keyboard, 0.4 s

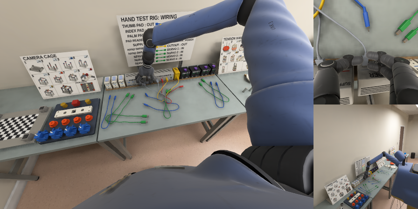R -101 571 657, -20 97 11, -96 -17 -22, 8, tips 0 -18 159, 15 10 160, -15 15 160. Base. Head -12 52. Camera 613, 0 79 61, 100 0 0

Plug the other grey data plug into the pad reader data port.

> a1 w2 x8
